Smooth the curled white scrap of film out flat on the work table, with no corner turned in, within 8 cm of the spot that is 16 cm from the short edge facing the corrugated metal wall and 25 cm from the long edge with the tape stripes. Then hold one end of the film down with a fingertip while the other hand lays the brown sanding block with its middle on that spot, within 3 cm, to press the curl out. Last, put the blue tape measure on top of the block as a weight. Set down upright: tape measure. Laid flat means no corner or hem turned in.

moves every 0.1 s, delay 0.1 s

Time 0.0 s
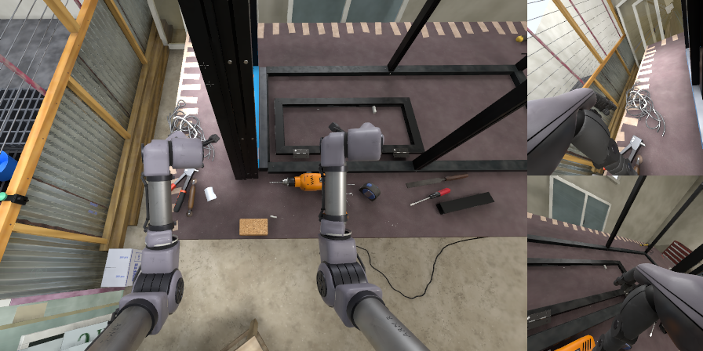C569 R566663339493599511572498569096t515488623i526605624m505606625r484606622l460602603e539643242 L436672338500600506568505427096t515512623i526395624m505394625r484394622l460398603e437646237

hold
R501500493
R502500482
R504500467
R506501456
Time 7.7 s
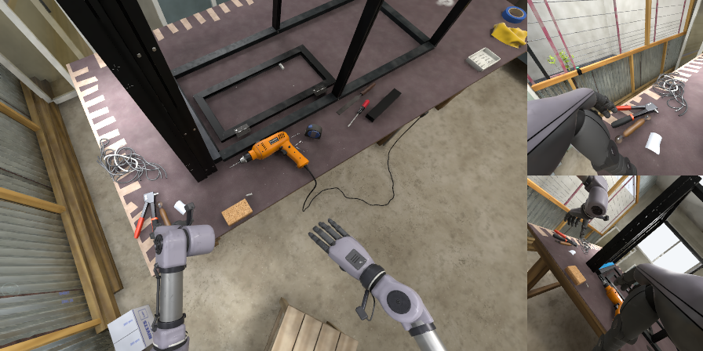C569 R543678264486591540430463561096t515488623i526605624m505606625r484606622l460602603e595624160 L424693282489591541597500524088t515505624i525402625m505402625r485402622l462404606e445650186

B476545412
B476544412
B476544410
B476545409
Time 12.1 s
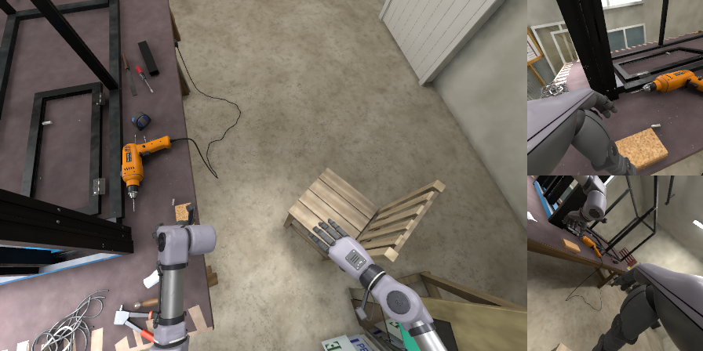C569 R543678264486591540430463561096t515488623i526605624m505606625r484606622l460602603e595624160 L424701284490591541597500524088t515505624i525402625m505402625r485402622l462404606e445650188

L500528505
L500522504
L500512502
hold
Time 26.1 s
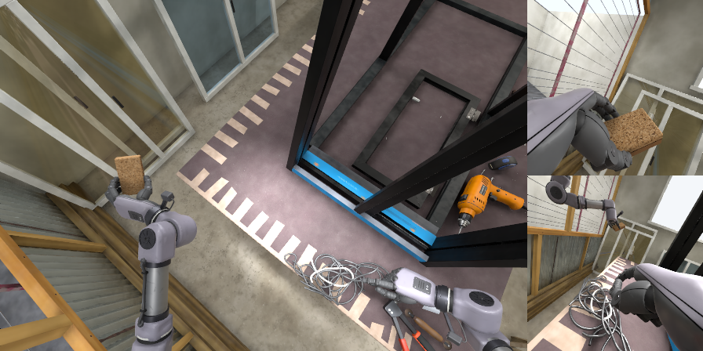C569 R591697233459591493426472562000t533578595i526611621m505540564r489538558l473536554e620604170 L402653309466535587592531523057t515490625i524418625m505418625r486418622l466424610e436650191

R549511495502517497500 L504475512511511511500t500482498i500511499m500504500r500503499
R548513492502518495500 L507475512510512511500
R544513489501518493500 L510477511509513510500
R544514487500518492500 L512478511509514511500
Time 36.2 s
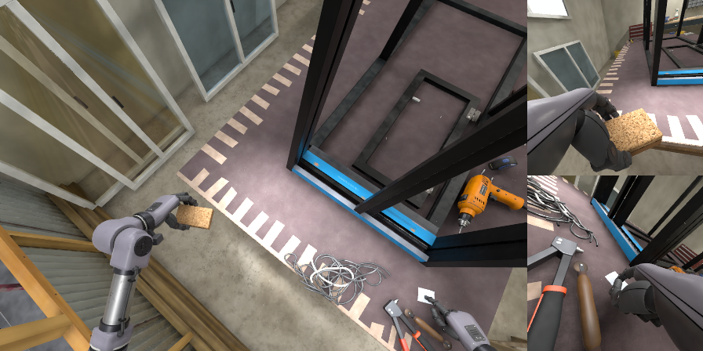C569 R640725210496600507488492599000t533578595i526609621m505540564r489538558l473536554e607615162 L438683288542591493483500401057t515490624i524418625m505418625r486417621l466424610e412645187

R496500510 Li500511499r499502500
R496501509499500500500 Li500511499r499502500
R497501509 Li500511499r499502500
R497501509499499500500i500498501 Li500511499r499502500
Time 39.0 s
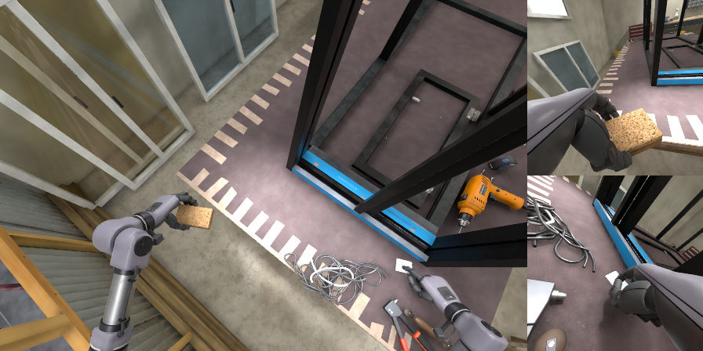C569 R626725234497600504484496599000t533578595i526610622m505540564r489538558l473536554e607618165 L438683288542591493483500401057t515490624i524418625m505418625r486417622l466424610e412645187

R492501506499500501500 Li501511499r499502500
R492502506 Li501511499r499502500
R492502506 Li501511499r499502500
R491501506i500500499 Li501511499r499502500
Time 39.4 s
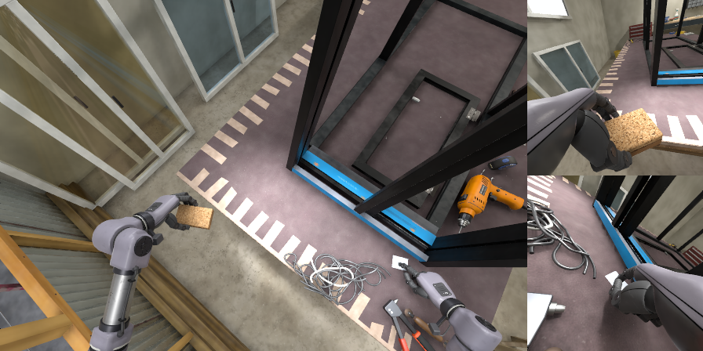C569 R624725237496600503484496599000t533578595i526610622m505540564r489538558l473536554e606619165 L438683288542591493483500401057t515490624i524418625m505418625r486417622l466424610e412645187

R490502506 Li501511499r499502500
R491502505i500501500 Li501511499r499502500
R492501505 Li501511499r499502500
R492501506500499501500 Li501511499r499502500
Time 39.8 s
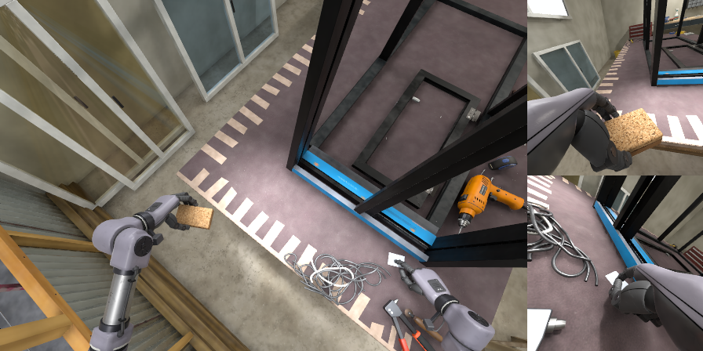C569 R620725239496600503484496599000t533578595i527611621m505540564r489538558l473536554e605620165 L438683288542591493483500401057t515490624i524418625m505418625r486417622l466424610e412645187

R492501506 Li501511499r499502500
R492501506 Li501511499r499502500
R492501505i500499500 Li501511499r499502500
R492502506 Li501511499r499502500
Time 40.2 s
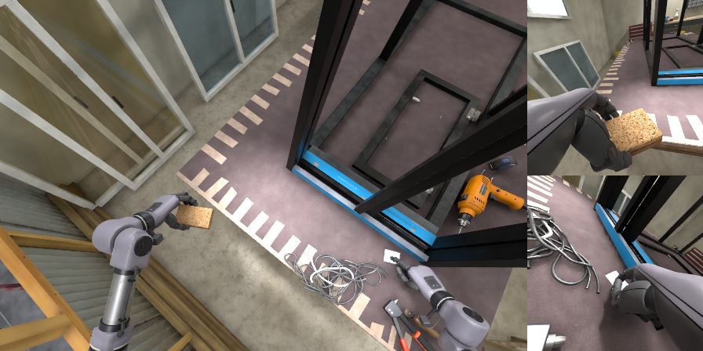C569 R618725241495600504484495599000t533578595i527611621m505540564r489538558l473536554e605621166 L438683288542591493483500401057t515490624i524418625m505418625r486417622l466424610e412645187

R492502506i500499500 Li501511499r499502500
R492502506500500501500i500499500 Li501511499r499502500
R491502505 Li501511499r499502500
R492502505 Li501511499r499502500
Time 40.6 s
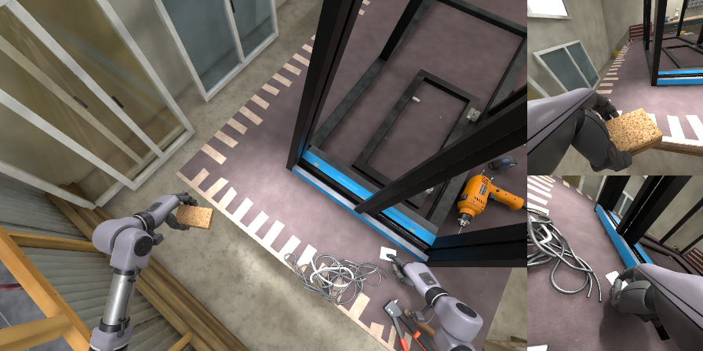C569 R615725244495600504484495599000t533578595i526610621m505540564r489538558l473536554e604622167 L438683288542591493483500401057t515490624i524418625m505418625r486417622l466424610e412645187

R492501505500499500500i500499501 Li501511499r499502500
R492501505i500498501 Li501511499r499502500
R491502505i500499501 Li501511499r499502500
R492502506500500500500 Li501511499r499502500
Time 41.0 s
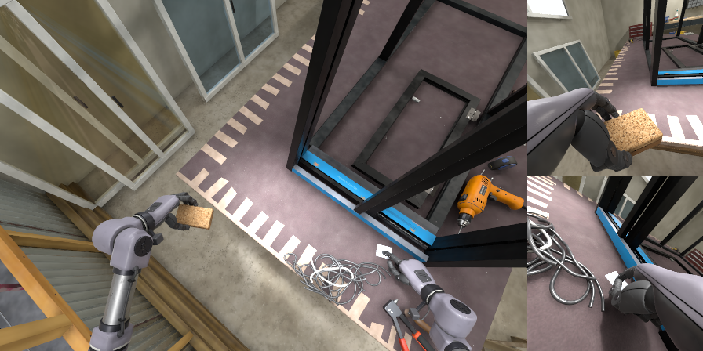C569 R611725247494600505483494598000t533578595i526610621m505540564r489538558l473536554e602624167 L438683288542591493483500401057t515490624i524418625m505418625r486417622l466424610e412645187

R492502506 Li501511499r499502500
R491502506500499501500 Li501511499r499502500
R491502505 Li501511499r499502500
R492502505i500499500 Li501511499r499502500
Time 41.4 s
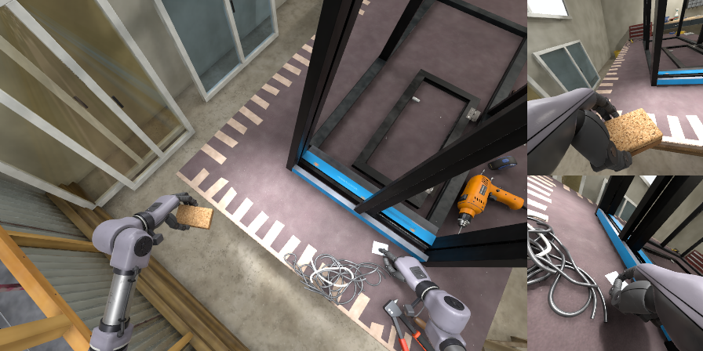C569 R608725249494600506483493598000t533578595i526610622m505540564r489538558l473536554e601625168 L438683288542591493483500401057t515490624i524418625m505418625r486417622l466424610e412645187

R492502505500500500500 Li501511499r499502500
R492502506 Li501511499r499502500
R491502506500499500500 Li501511499r498502500
R492502506 Li501511499r498502500
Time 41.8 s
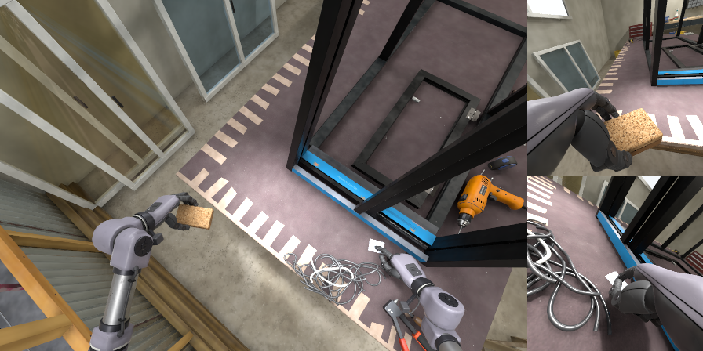C569 R605725252493600507483492598000t533578595i526610621m505540564r489538558l473536554e600627168 L438683288542591493483500401057t515490624i524418625m505418625r486417622l466424610e413645187

R492502505500499501500 Li501511499r498502500
R492502504 Li501511499r498502500
R492502505500499500500 Li501511499r498502500
R492502505 Li501511499r498502500
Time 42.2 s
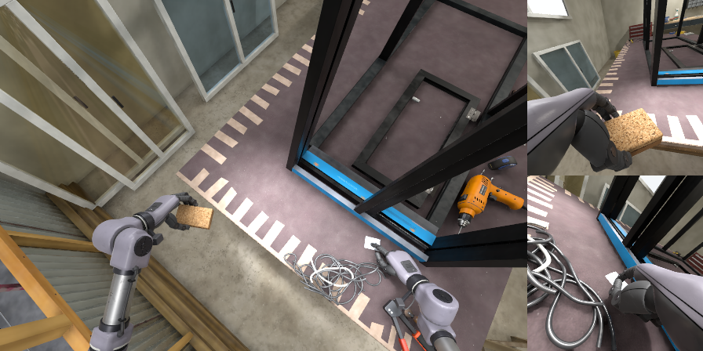C569 R602726254492599508482491598000t533578595i526610621m505540564r489538558l473536554e598628169 L438683288542591493483500401057t515490624i524418625m505418625r486417622l466424610e412645187

R492502505500499500500 Li501511499r498502500
R495501503 Li501511499r498502500
Li501511499r498502500
Li501511499r498502500
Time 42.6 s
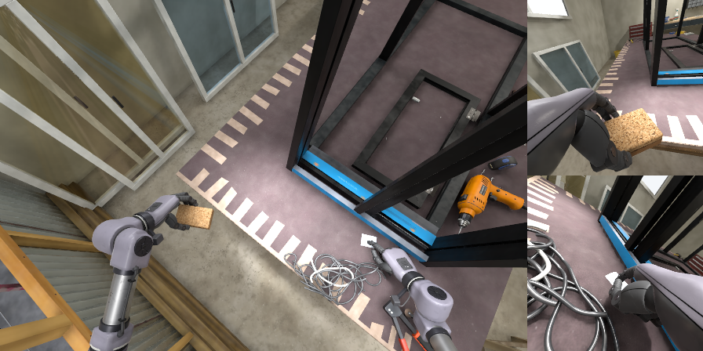C569 R599726256492599508481490598000t533578595i526610621m505540564r489538558l473536554e597629170 L438683288541591493483500401057t515490624i524418625m505418625r486417622l466424610e413645186

Li501511499r498502500
R499501500 Li501511499r498502500
R496502502 Li501511499r498502500
R494502504500499500500i500500501 Li501511499r498502500
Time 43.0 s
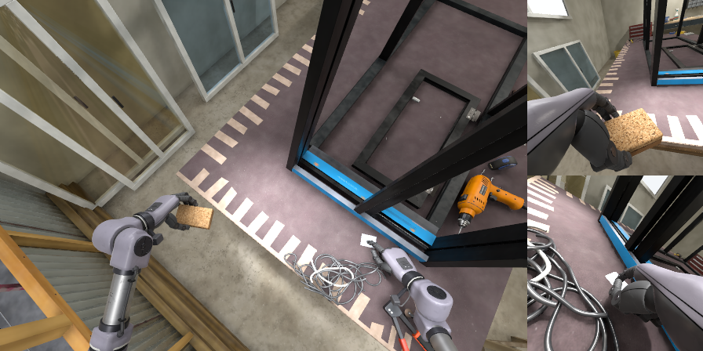C569 R599726256492599508481490598000t533578595i526610621m505540564r489538558l473536554e597629170 L438683288542591493483500401057t515490624i524418625m505418625r486417622l466424610e412645186

R492502505 Li501511499r498502500
R491502506500499500500 Li501511499r498502500
R491502506i500501500 Li501511499r498502500
R491502506500499500500i500500499 Li501511499r498502500
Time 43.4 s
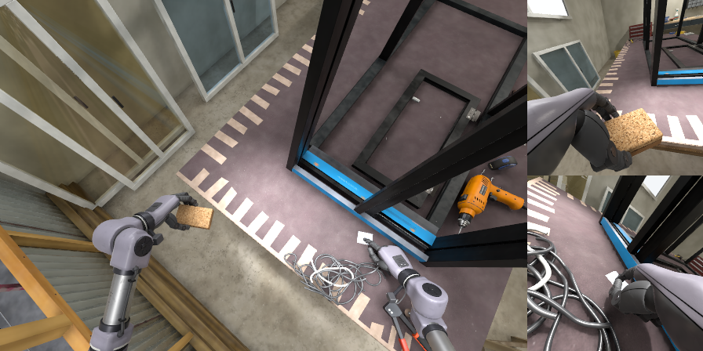C569 R596726258492599509480489597000t533578595i527612621m505540564r489538558l473536554e596630171 L438683288542591493483500401057t515490624i524418625m505418625r486417622l466424610e412645187

R492502506i500499500 Li501511499r498502500
R492502505501499500500 Li501511499r498502500
R492501505i500497501 Li501511499r498502500
R492501505 Li501511499r498502500
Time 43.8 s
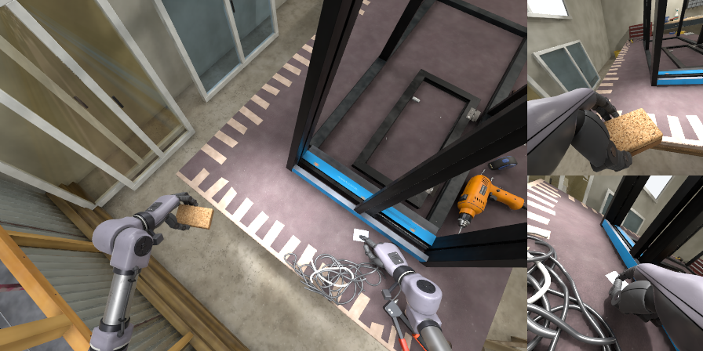C569 R593726260492599510479488597000t533578595i527612621m505540564r489538558l473536554e594632172 L438683288542591493483500401057t515490624i524418625m505418625r486417622l466424610e412645186

R492501506500499500500i500497501 Li501511499r498502500
R492502506i500498500 Li501511499r498502500
R491502506500499500500i500498500 Li501511499r498502500
R491502505 Li501511499r498502500
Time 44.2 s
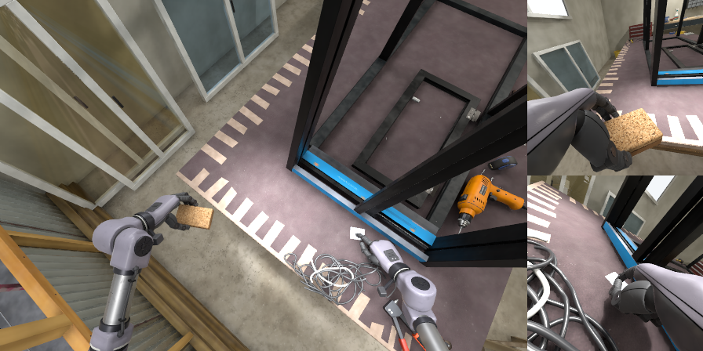C569 R590726263491599511478487597000t533578595i526609621m505540564r489538558l473536554e592634173 L438683288542591493483500401057t515490624i524418625m505418625r486417622l466424610e412645186

R492502505500499499500i500498501 Li501511499r498502500
R492501505i500499501 Li501511499r498502500
R492502506500499500500 Li501511499r498502500
R491502506500498500500 Li501511499r498502500
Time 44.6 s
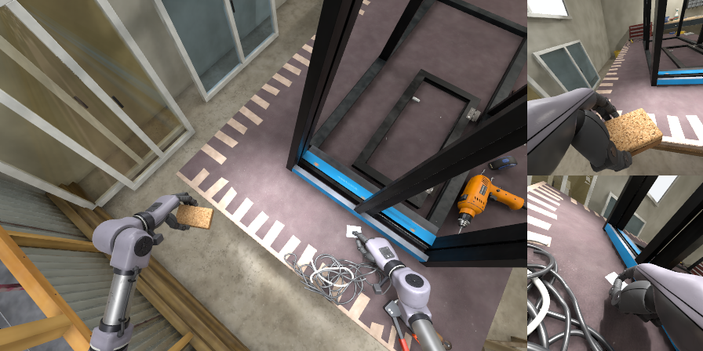C569 R586726265492599512477486596000t533578595i526609621m505540564r489538558l473536554e591635174 L438683288542591493483500401057t515490624i524418625m505418625r486417622l466424610e412645187

R491502506 Li501511499r498502499
R491502505500499499500 Li501511499r498502499
R492502505501499499500 Li501511499r498502500
R492502505i500499500 Li501511499r498502500
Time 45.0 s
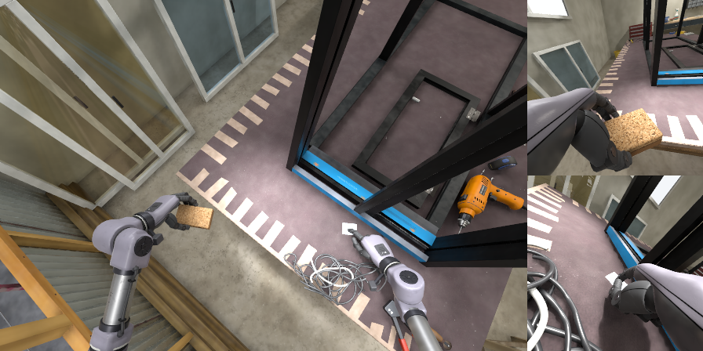C569 R584726268492599513475485596000t533578595i526610621m505540564r489538558l473536554e589637175 L438683288542591493483500401057t515490624i524418625m505418625r486418621l466424610e412645186

R492502506500498500500 Li501511499r498502500
R491502506 Li501511499r498502500
R491502505500498499500i500499501 Li501511499r498502500
R492501505 Li501511499r498502500
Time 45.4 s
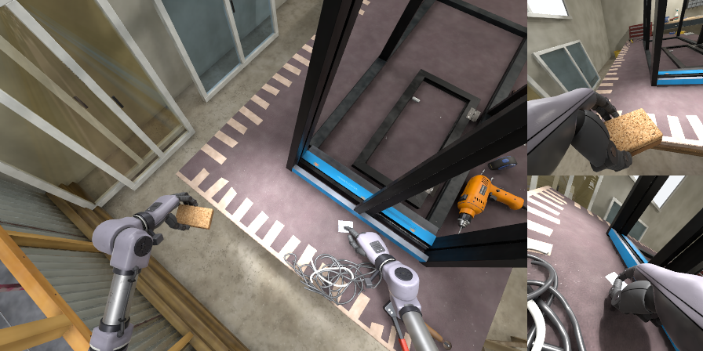C569 R580727270492599514473484595000t533578595i526610621m505540564r489538558l473536554e587638176 L438683288542591493483500401057t515490624i524418625m505418625r486417621l466424610e412645186

R492501505500499500500 Li501511499r498502500
R492502506500498500500i500499501 Li501511499r498502500
R491502506 Li501511499r498502500
R491502505500498499500 Li501511499r498502500
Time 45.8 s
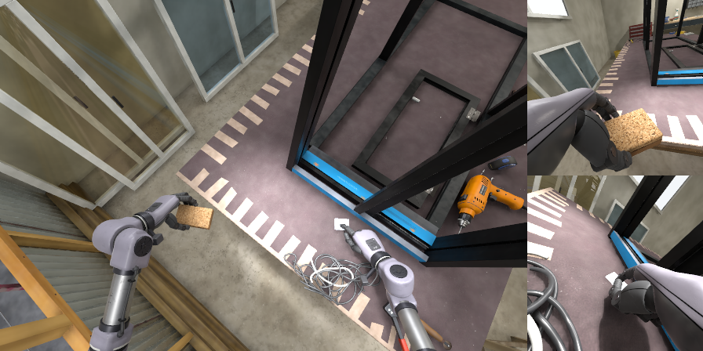C569 R577727272492599515471483594000t533578595i526610622m505540564r489538558l473536554e586639177 L438683288542591493483500401057t515490624i524418625m505418625r486417621l466424610e412645187

R492502505i501500500 Li501511499r498502500
R492502505500498500500 Li501511499r498502500
R492502506500498500500 Li501511499r498502500
R492502506500498500500 Lt501482498i501511499r498502500
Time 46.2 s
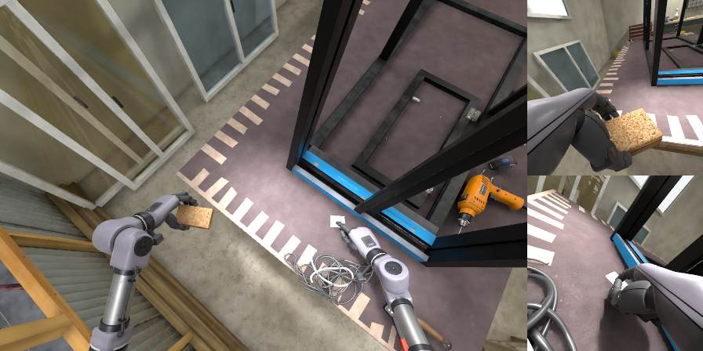C569 R574727275492598516469483593000t533578595i527611621m505540564r489538558l473536554e584641179 L438683288542591493483500401057t515490624i524418625m505418625r486417621l466424610e413645187

R492501505500498499500 Li501511499r498502500
R491501505500498499500i500499500 Li501511499r498502500
R491501505500498500500 Li501511499r498502500
R492501505500498500500 Li501511499r498502500
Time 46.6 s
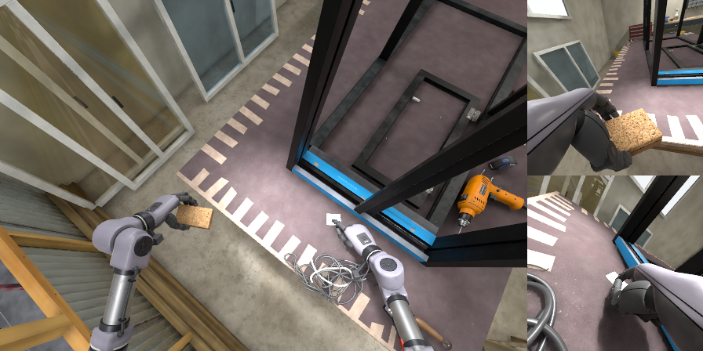C569 R571727277492598516467482593000t533578595i527611621m505540564r489538558l473536554e582642180 L438683288542591493483500401057t515490624i524418625m505418625r486417621l466424610e413645187

R493501506500498499500i500498500 Li501511499r498502500
R492501506500498499500 Li501511499r498502500
R492501506500497500500 Li501511499r498502500
R492501505i500498501 Li501511499r498502500
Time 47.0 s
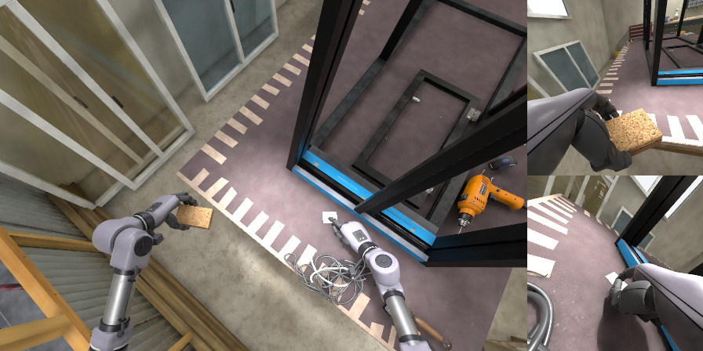C569 R567727280492598517464482591000t533578595i526610621m505540564r489538558l473536554e580644183 L438683288541591493483500401057t515490624i524418625m505418625r486417621l466424610e413645186

R492501505500498500500 Li501511499r498502500
R492501505500497500500 Li501511499r498502500
R491502506 Li501511499r498502500
R492502506499498499500 Li501511499r498502500
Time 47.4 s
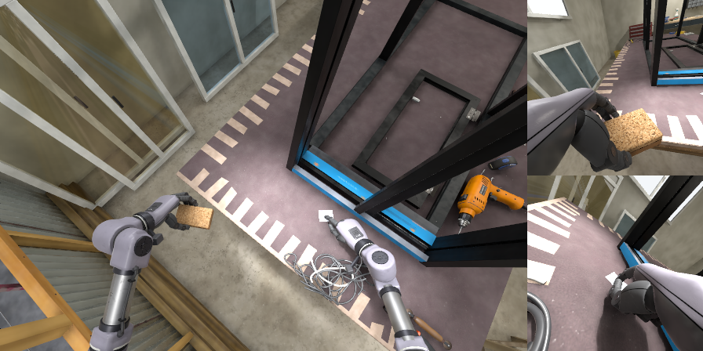C569 R564727282491598517461481590000t533578595i526609621m505540564r489538558l473536554e579645185 L438683288542591493483500401057t515490624i524418625m505418625r486417621l466424610e413645186

R492501506499498499500 Li501511499r498502500
R492502505500497499500 Li501511499r498502500
R491502505500497500500 Li501511499r498502500
R491502505i500500501 Li501511499r498502500
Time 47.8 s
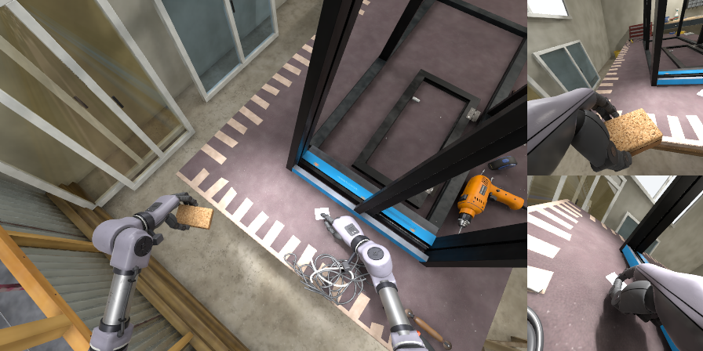C569 R561727284492598517458481589000t533578595i526609621m505540564r489538558l473536554e578646186 L438683288542591493483500401057t515490624i524418625m505418625r486417621l466424610e412645186

R492502505499498500500 Li501511499r498502500
R492502505499498499500 Li501511499r498502500
R492502505499498499500i501500500 Li501511499r498502500
R491502505500498500500i500499500 Li501511499r498502500
